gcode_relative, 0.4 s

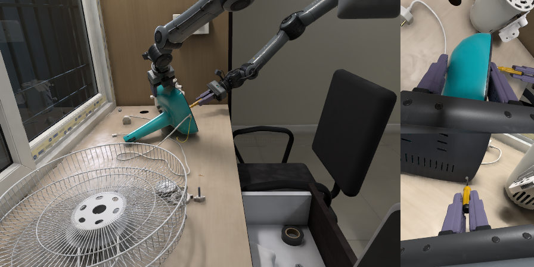R 623 140 73, 52 75 -39, 84 -40 36, 12. L 692 326 166, 43 -49 -76, -48 -84 26, 60. Base. Camera -49 1216 461, 49 -78 -40, -85 -52 -3

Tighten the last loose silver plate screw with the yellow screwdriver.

T1 G91 G1 X-0.3 Y-0.2 Z-1.5 A0.7 B-0.3 C0.0 S0.0
T2 G91 G1 X0.0 Y0.0 Z0.0 A0.0 B0.0 C0.0 S23.9
